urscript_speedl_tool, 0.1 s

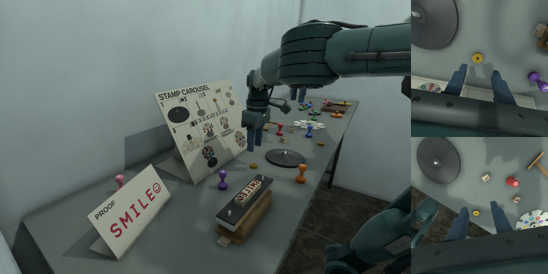R 361 174 831, 0 100 0, -21 0 98, 40. L 157 287 637, 0 100 0, -62 0 -78, 45. Base. Camera 374, -1 37 93, 100 2 0

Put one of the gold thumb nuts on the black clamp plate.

speedl(in_tool([0.000, 0.000, 0.000, 0.00, 0.00, 0.00]), a=5) # right
rq_move(162) # right
speedl(in_tool([-0.007, -0.009, 0.111, 0.00, 0.00, 0.00]), a=5) # left
rq_move(169) # left
set_base([0.000, 0.000, 0.00])
